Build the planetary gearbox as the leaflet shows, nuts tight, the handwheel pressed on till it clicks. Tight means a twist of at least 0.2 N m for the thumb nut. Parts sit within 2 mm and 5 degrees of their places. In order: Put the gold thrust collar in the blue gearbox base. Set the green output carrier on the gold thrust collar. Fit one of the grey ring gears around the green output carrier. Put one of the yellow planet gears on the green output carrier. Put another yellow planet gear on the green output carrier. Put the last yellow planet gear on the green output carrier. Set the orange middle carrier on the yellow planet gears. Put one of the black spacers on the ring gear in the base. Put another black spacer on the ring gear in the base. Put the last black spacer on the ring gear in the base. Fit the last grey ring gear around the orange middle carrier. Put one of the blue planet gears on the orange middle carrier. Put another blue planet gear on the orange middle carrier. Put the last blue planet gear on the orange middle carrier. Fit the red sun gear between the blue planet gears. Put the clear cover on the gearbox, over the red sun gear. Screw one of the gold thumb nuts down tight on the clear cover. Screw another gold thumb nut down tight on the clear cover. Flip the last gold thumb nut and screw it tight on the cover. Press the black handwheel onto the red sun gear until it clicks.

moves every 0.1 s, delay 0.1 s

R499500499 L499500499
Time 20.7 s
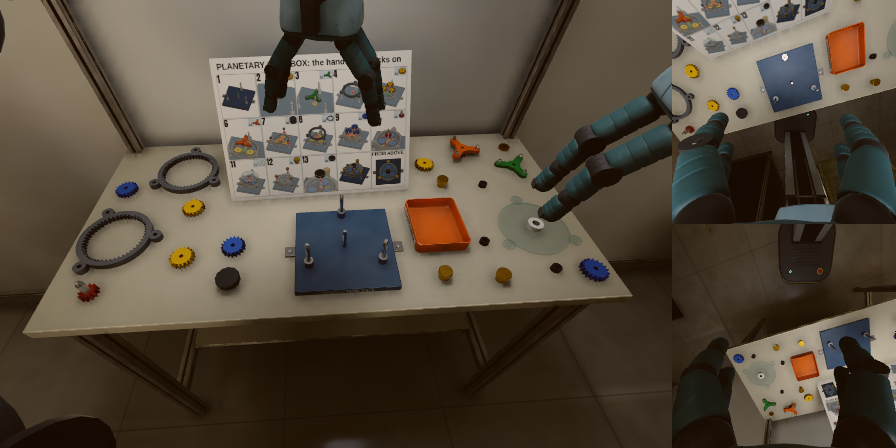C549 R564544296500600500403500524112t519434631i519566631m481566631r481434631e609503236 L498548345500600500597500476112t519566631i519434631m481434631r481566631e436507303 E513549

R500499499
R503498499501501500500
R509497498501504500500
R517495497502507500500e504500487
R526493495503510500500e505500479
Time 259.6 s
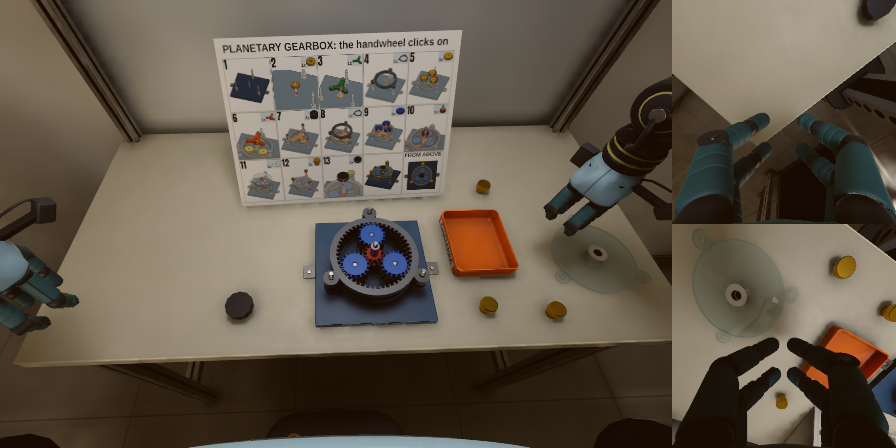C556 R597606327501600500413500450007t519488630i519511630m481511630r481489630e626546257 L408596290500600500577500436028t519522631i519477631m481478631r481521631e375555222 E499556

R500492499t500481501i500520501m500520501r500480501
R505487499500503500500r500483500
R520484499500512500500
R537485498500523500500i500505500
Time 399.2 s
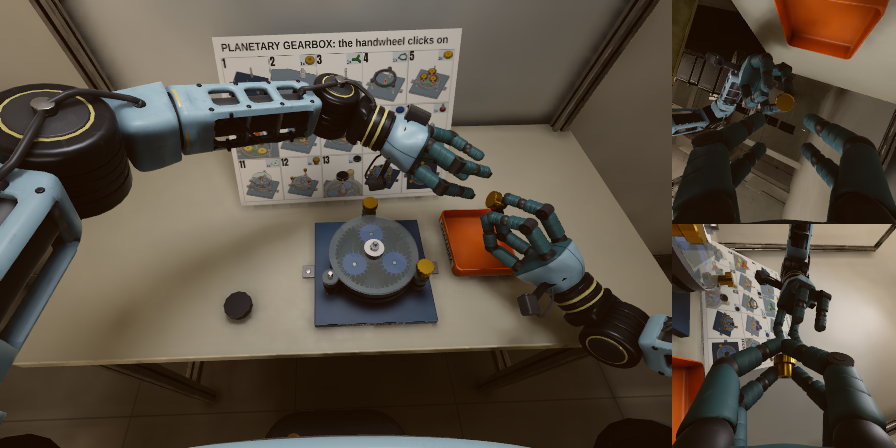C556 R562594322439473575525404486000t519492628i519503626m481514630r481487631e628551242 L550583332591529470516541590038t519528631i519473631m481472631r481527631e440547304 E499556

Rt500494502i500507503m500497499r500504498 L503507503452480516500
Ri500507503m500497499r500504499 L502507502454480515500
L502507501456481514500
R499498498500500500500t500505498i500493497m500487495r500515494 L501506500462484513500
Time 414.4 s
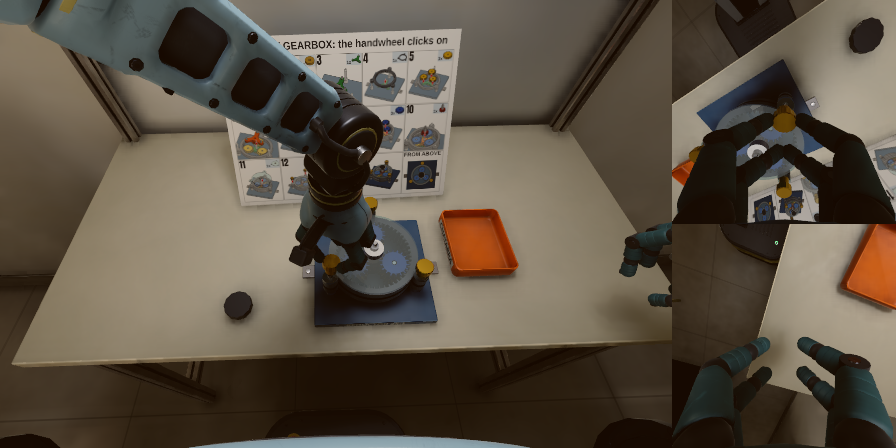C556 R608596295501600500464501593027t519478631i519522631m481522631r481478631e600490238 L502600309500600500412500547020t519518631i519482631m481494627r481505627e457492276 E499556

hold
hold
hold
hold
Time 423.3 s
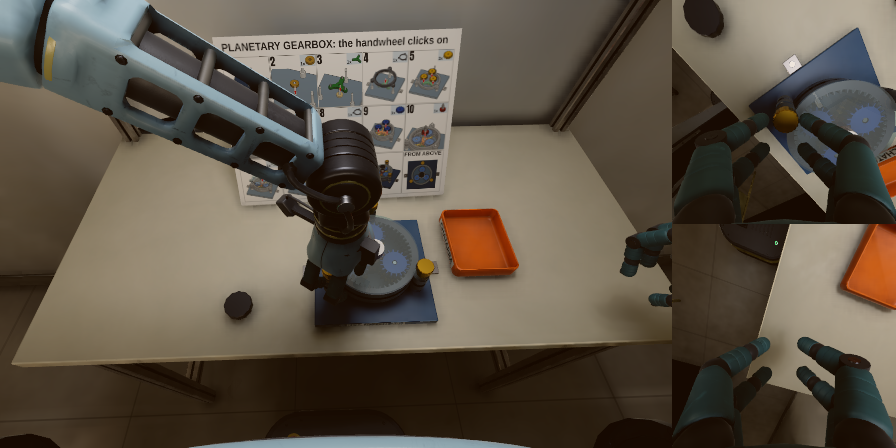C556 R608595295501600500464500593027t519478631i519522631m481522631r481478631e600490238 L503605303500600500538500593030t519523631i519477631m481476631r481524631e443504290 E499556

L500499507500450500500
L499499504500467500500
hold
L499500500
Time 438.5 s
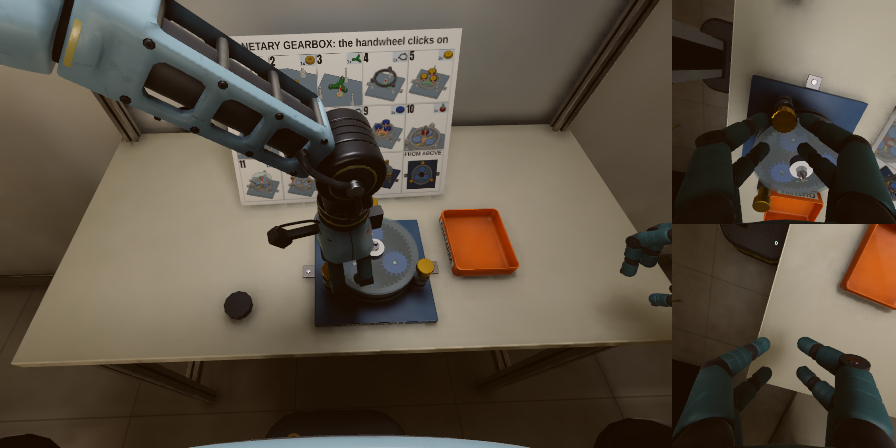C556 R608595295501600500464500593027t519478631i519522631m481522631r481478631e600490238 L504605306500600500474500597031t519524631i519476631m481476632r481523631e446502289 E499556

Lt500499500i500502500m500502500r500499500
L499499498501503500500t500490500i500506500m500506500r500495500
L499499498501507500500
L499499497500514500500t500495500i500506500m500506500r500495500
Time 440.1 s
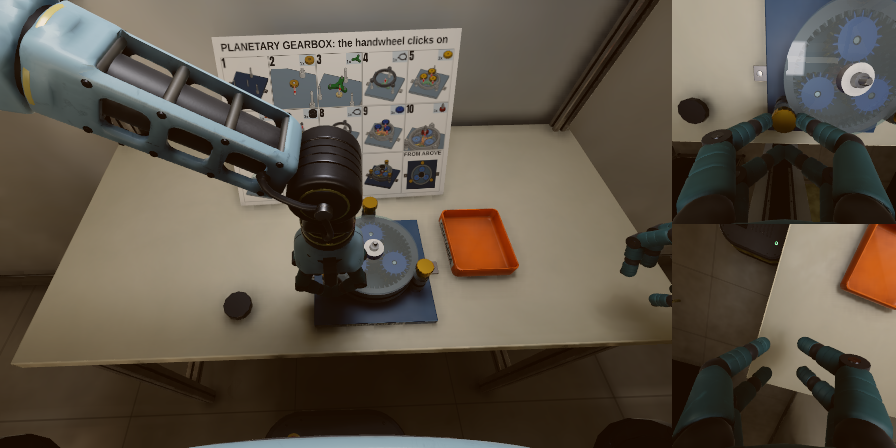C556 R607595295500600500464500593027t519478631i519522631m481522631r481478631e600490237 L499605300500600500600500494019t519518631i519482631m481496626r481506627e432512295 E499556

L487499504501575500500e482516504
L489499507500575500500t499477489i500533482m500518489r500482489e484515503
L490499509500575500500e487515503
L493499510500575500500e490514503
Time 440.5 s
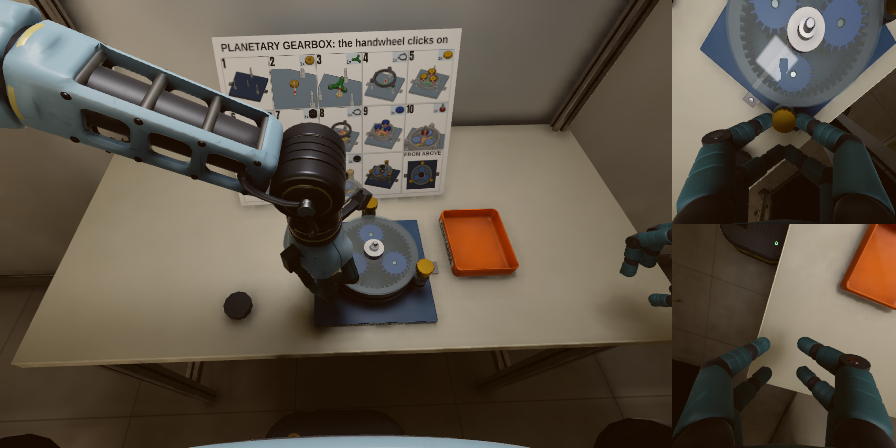C556 R608595295500600500464500593027t519478631i519522631m481522631r481478631e600490237 L495605302500600500562500422019t519518631i519482631m481496626r481506627e426517296 E499556

L495499511501575500500
L497499512501575500500
L500499512501576500500
L503499511501576500500e502512505
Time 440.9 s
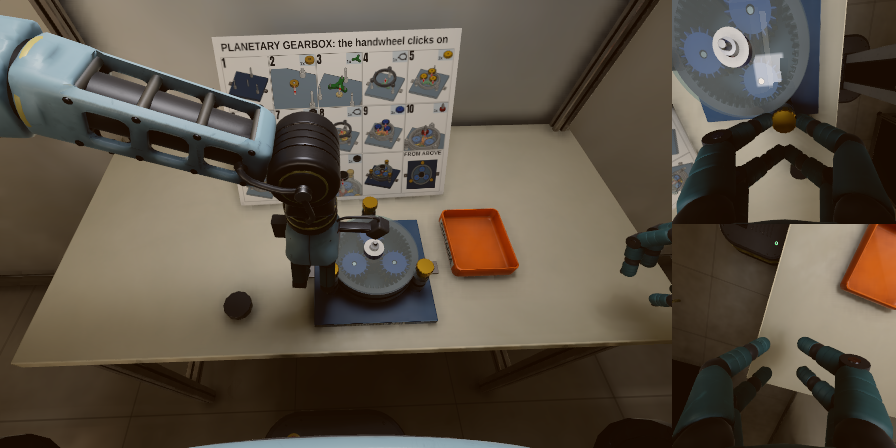C556 R608595295500600500464500593027t519478631i519522631m481522631r481478631e600490237 L494605306500600500483500402019t518518631i519482631m481496626r481506627e423522297 E499556

L505499510501574500500e506511505
L506499507501566500500e506508504
L505499505500554500500e505506503
L503499503500535500500e503504502
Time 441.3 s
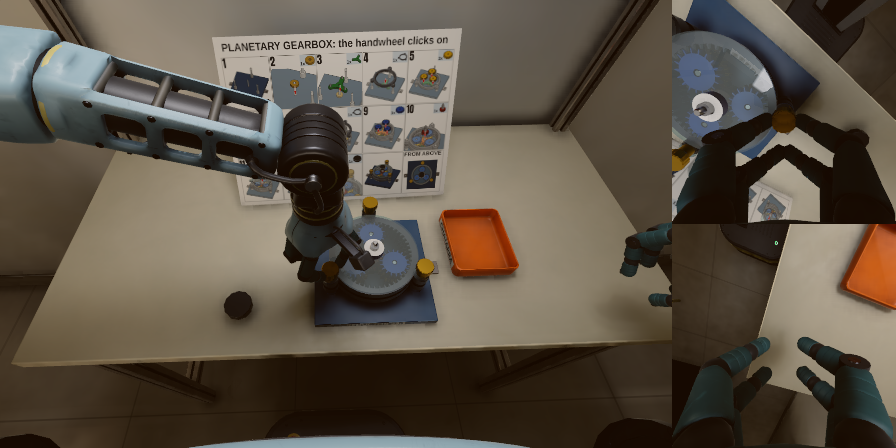C556 R608595295500600500464500593027t519478631i519522631m481522631r481478631e600490238 L496605309500600500417500444019t518518631i519482631m481496626r481506627e424526299 E499556

L501499502500518500500
hold
hold
hold
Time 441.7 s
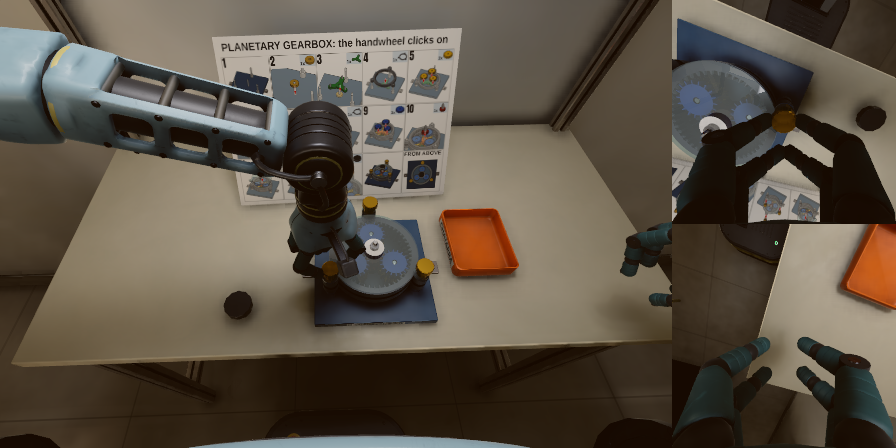C556 R608595295500600500464500593027t519478631i519522631m481522631r481478631e600490238 L497605309500600500407500464019t518517630i519482631m481496626r481506627e425527299 E499556

hold
L499500499500500500500
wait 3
L499500499500500500500
hold
hold
Lm500517489r500483489
Lt500483494i500525489m500512493r500488493
L498499500500497500500t500495499i500508498m500502498r500498498
L497499500500493500500t500501500i500499500m500496500r500504500
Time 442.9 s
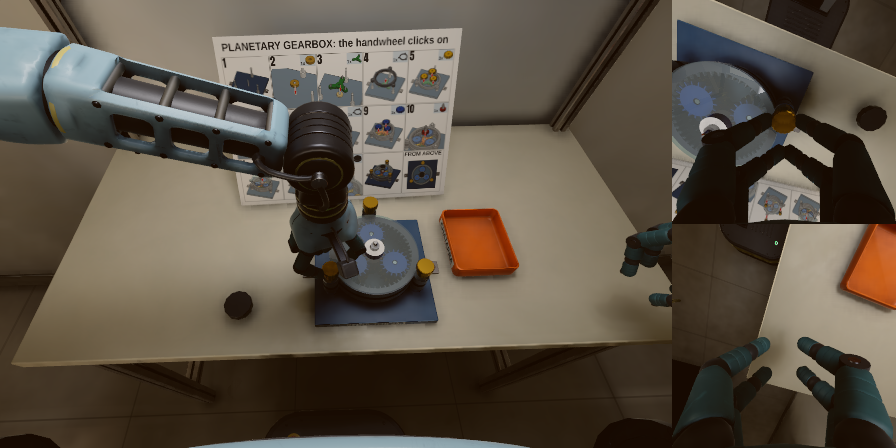C556 R608595295500600500464500593027t519478631i519522631m481522631r481478631e600490238 L498605309500600500406500465019t518517631i519482631m481495626r481506627e425527299 E499556

L496499500500487500500t500503500i500497500m500494500r500506500
L496500499500479500500t500505500i500495500m500491501r500509501
L494500496500465500500t500506500i500495499m500487503r500512503
L493499494500450500500t500504500i500497500m500487504r500512504
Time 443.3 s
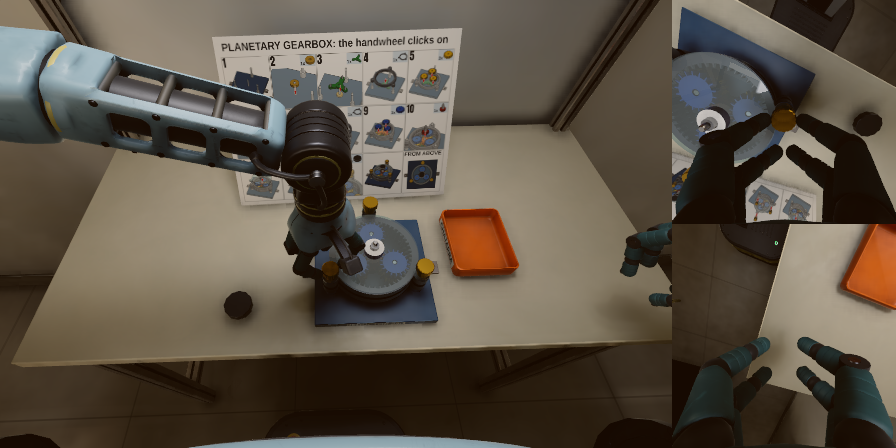C556 R608595295500600500464500593027t519478631i519522631m481522631r481478631e600490238 L497605309500600500411500454026t518521631i519479631m481490627r481511627e424527299 E499556

L492499491500437500500t500501500i500499500m500490503r500509503e498490496
L493499489500429500500m500493502r500506502e499486495
L495499487500425500500i500501500e501485495
L497499486500423500500m500498501e503487496
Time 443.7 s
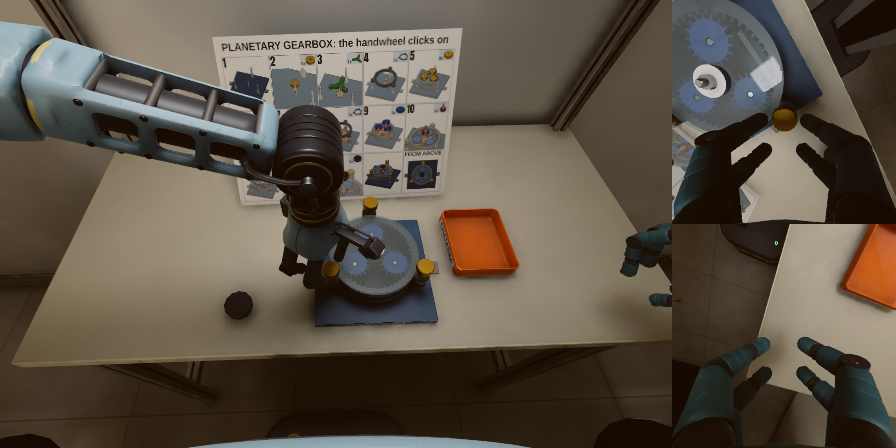C556 R608595295501600500464500593027t519478631i519522631m481522631r481478631e601490238 L495605307500600500455500411032t518524631i519476631m481478630r481522630e423524298 E499556

L500500486500422500500e506488497
L502500487500422500500e509486497
L505500488500422499500m500501500e512484496
L507499489500422499500
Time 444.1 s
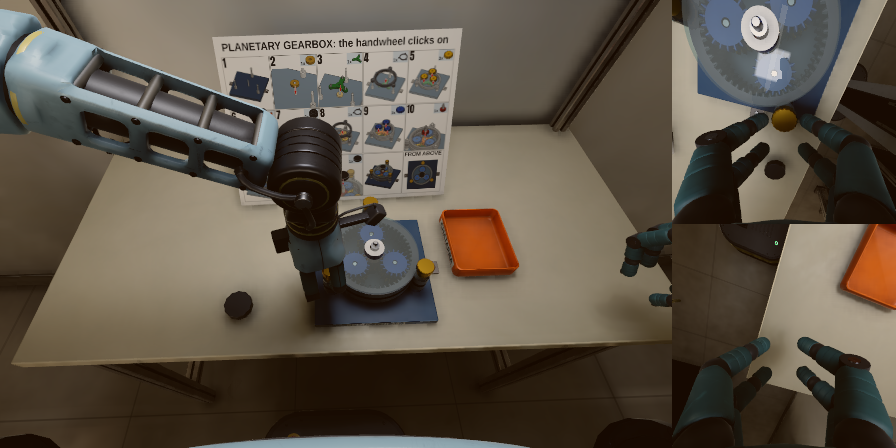C556 R608595295501600500464500593027t519478631i519522631m481522631r481478631e601490238 L495605303500600501539501408031t518524631i519476631m481476631r481524631e425519297 E499556

L509499491500422499500
L510499494499422499500
L511500497499422500500e520487497
L512500499499422500500e523484495
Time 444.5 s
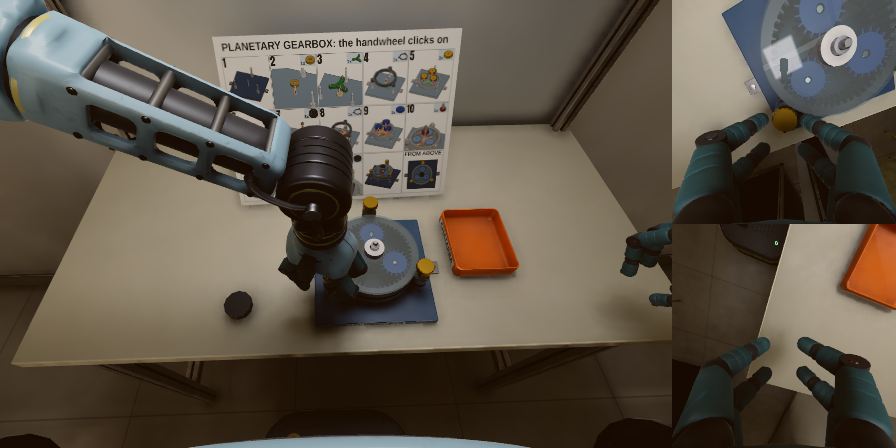C556 R608595295501600500464500593027t519478631i519522631m481522631r481478631e600490238 L497605300500600501596500471031t518524631i519476631m481477631r481524631e430514295 E499556

L511499502500422500500
L510499505500422500500
L509499507500422500500
L507500509500422500500
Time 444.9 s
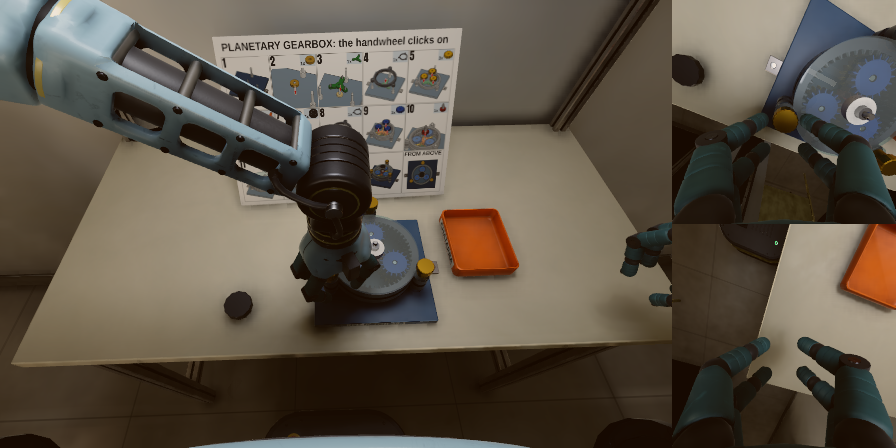C556 R608595295501600500464500593027t519478631i519522631m481522631r481478631e600490238 L501605301500600500584500555031t518524631i519476631m481477631r481524631e437509294 E499556

L505499510500422500500
L503499511501425499500e520484489
L500499510501434499500e517485489
L499499508500447499500e514488490
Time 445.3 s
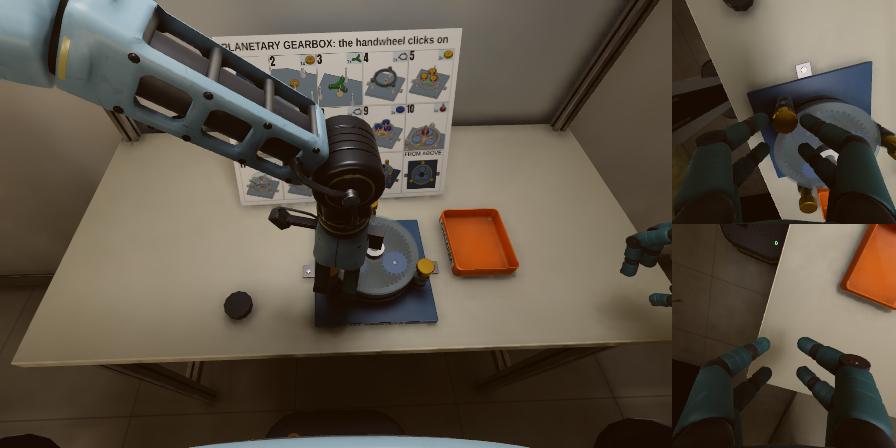C556 R608595295501600500464500593027t519478631i519522631m481522631r481478631e600490238 L504605304500600500512500599031t518524631i519476631m481477631r481524631e443505291 E499556

L498500504500466500500e509494494
hold
L499499500
hold
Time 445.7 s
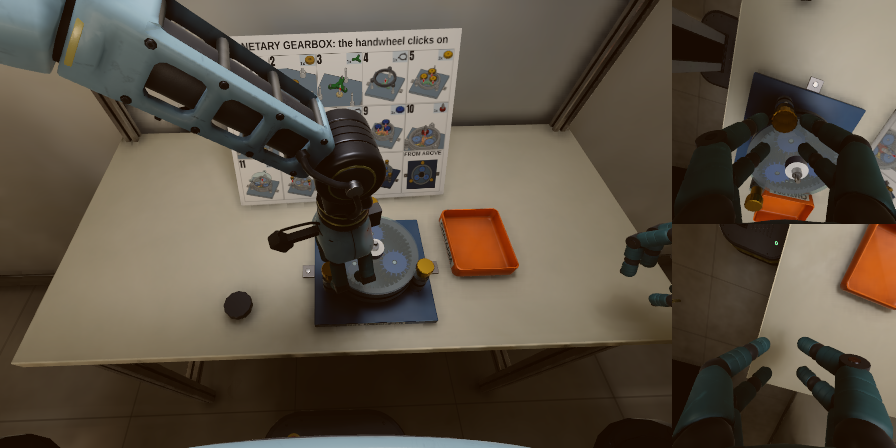C556 R608595295501600500464500593027t519478631i519522631m481522631r481478631e600490238 L503605306500600500465500594031t518524631i519476631m481477631r481524631e446502288 E499556

hold
Lt500499500i500502500m500501500
L499500499500503500500t500495500i500505500m500505500r500496500
L499500498500507500500i500505500
L500500497500513500500t500495500i500505500m500505500r500496500
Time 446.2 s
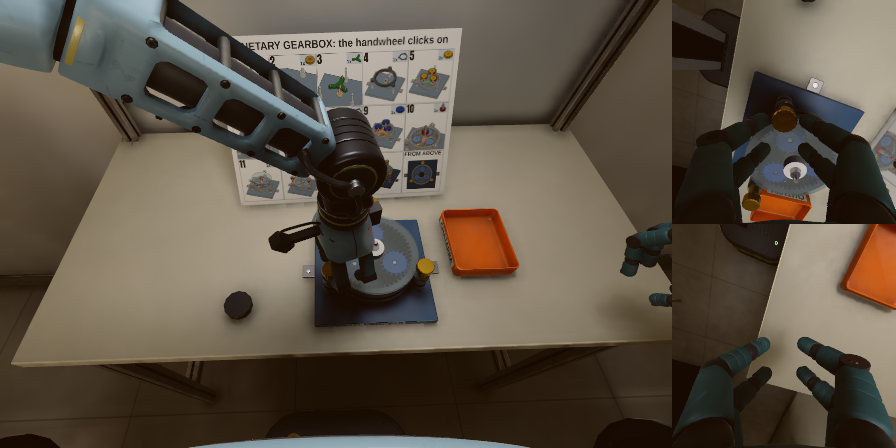C556 R608595295500600500464500593027t519478631i519522631m481522631r481478631e600490238 L504605307500600500465500594029t518523631i519478631m481478631r481524631e447502288 E499556

L500499495500521500500i500502500m500505500r500496500
L500499493500535500500t501500500i500500499m500505500r500496500
L499500491500548500500m500505500r500496500
L497500489500560500500m500505500r500496500
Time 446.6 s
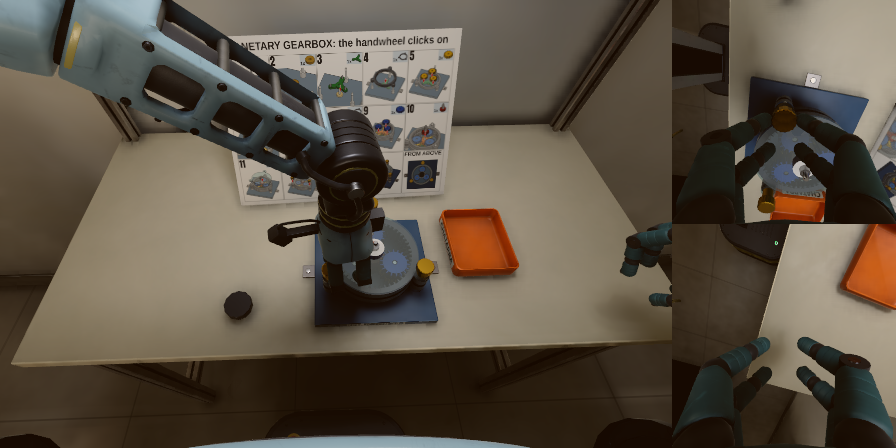C556 R608595295500600500464500593027t519478631i519522631m481522631r481478631e600490238 L504605305500600500492500600024t519520631i519480631m481484631r481518631e444504290 E499556

L495500488500566500500m500505500r500496500
L493500489500569500500i500499500m500504500r500496500
L492500490500569500500r500496500
L491500492500570500500r500496500e482513507
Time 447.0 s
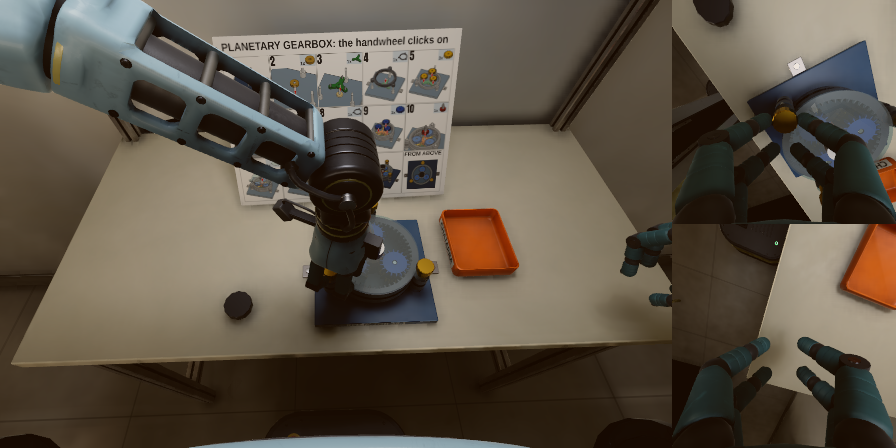C556 R608595295500600500464500593027t519478631i519522631m481522631r481478631e600490237 L503605302500600500552500585025t519521631i519480631m481489631r481514631e440507292 E499556

L489500493501570500500t499494498i500507498m500507497r500494498e482512505
L488500495501570500500t499482493i500525490m500523487r500478488e481512505
L488500497500570500500t499472486i500538478m500535474r500466476e480513505
L487500499500570500500t500470484i500540474m500534472r500466473e481513504
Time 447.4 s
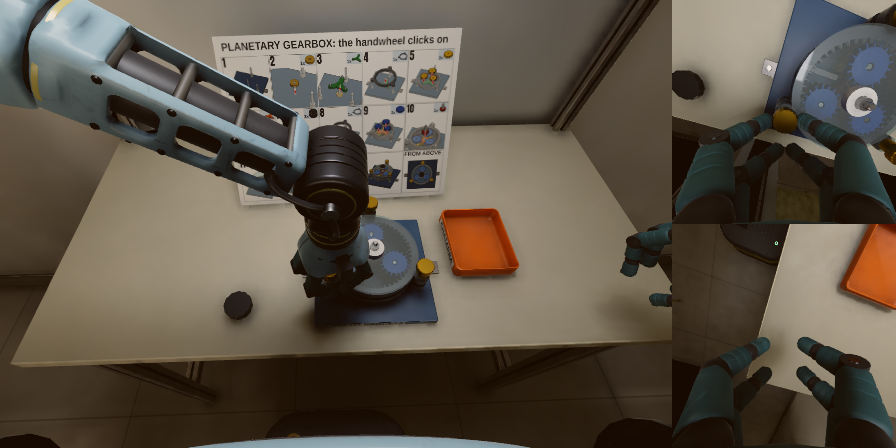C556 R608595295500600500464500593027t519478631i519522631m481522631r481478631e600490237 L500605300500600501597500523021t519519631i519482630m481495629r481508629e434511294 E499556

L488499501500569500500t500470484m500533473
L489499502500562500500
L491499503500552500500
L493499502500534500500i500540473
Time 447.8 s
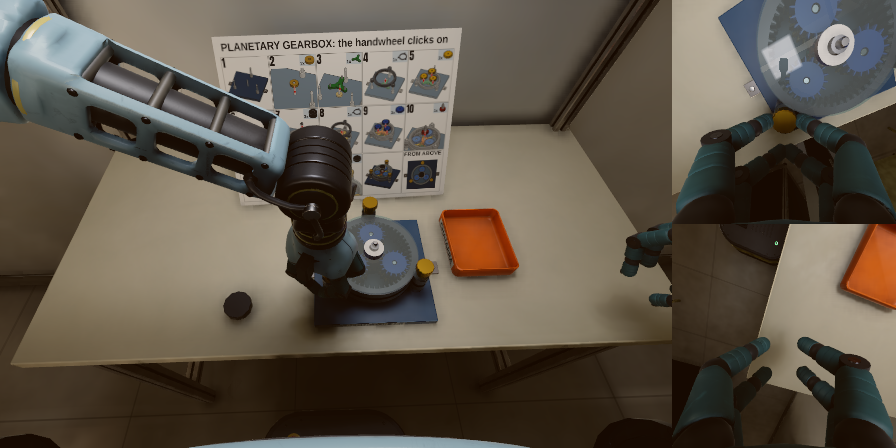C556 R608595295500600500464500593027t519478631i519522631m481522631r481478631e600490237 L497605301500600500586500449019t519518630i519483630m481497628r481506628e428516296 E499556

hold
hold
hold
L498499499500500500500
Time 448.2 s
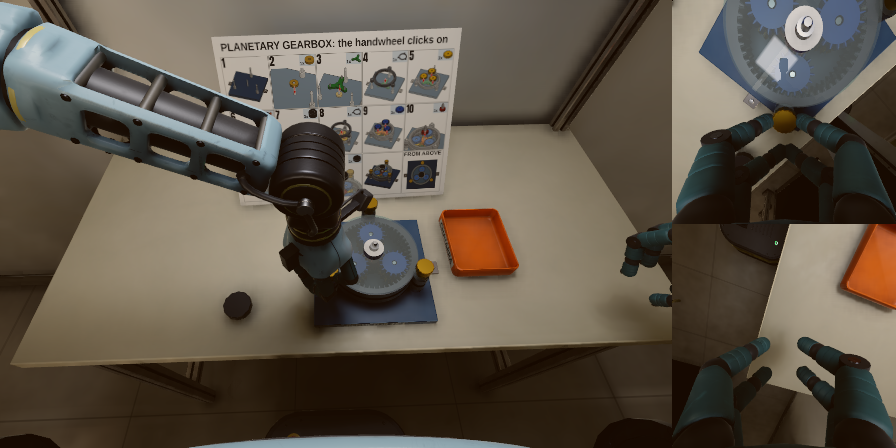C556 R607595295500600500464500593027t519478631i519522631m481522631r481478631e600490237 L495605302500600500567500426019t519518630i519483630m481497628r481506628e426518296 E499556

hold
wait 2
L497499499500505500500
L496499500500511500500
L496499501500519500500
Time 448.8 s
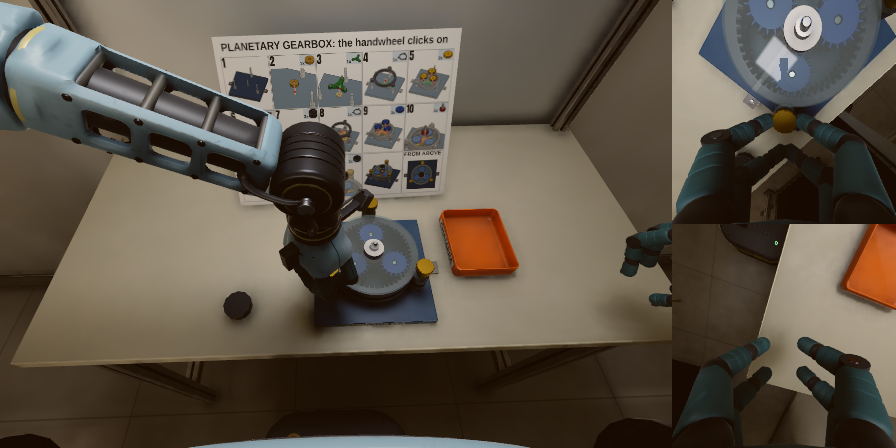C556 R607595295500600500464500593027t519478631i519522631m481522631r481478631e600490237 L495605302500600500566500425019t519518630i519483630m481497628r481506628e426518296 E499556

L495499502500524500500
L495499503500528500500
L495499503500530500500e497502500
L496499504501531500500e498504501
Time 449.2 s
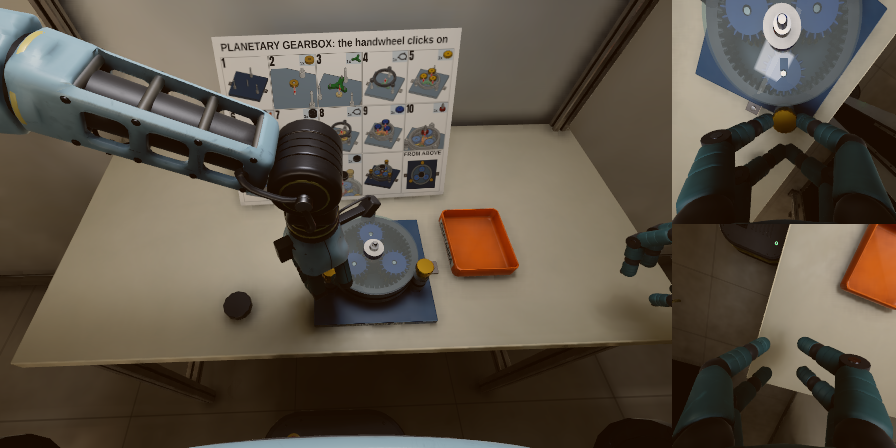C556 R607595295500600500464500593027t519478631i519522631m481522631r481478631e600490237 L495605303500600500546500411019t519518630i519483630m481497628r481506628e424520297 E499556

L496499504501530500500e498504501
L497499503500525500500e498504501
L497499502500519500500
L497499501500512500500
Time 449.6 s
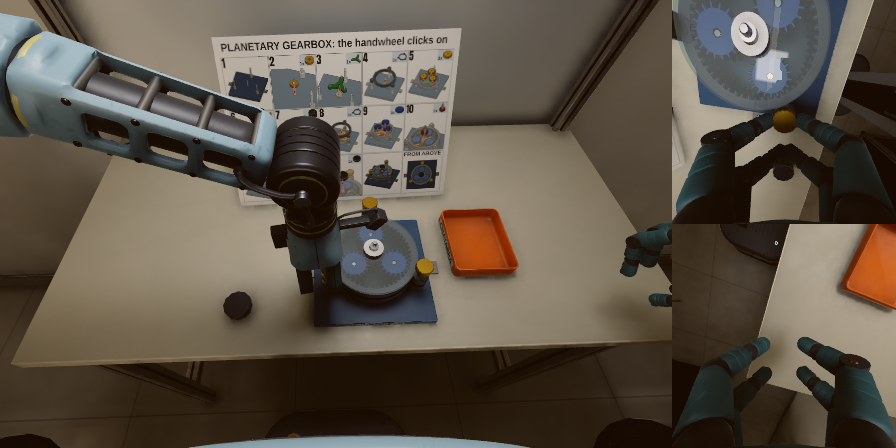C556 R607595295500600500464500593027t519478631i519522631m481522631r481478631e600490238 L494606304500600500514500401019t519518630i519483630m481497628r481506628e423521297 E499556

hold
hold
hold
hold
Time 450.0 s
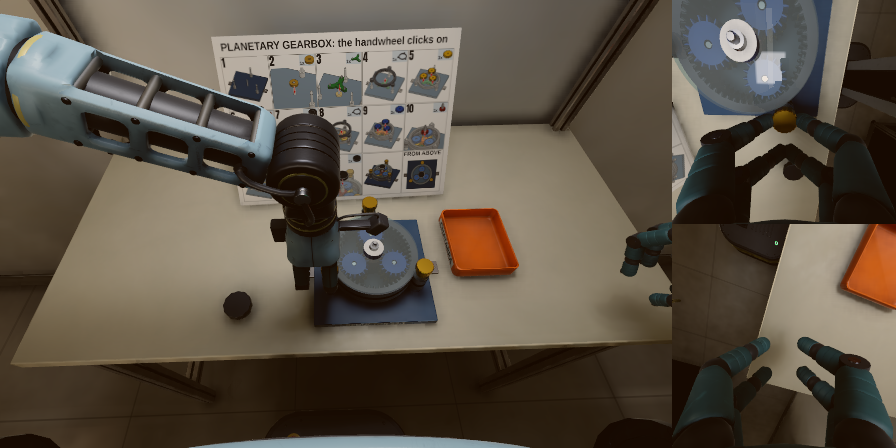C556 R607595295500600500464500593027t519478631i519522631m481522631r481478631e600490237 L494605305500600500503500400019t519518630i519483630m481497628r481506628e423521297 E499556

L497499500500505500500
L498499501500511500500
L498499503500519500500
L498499503500525500500
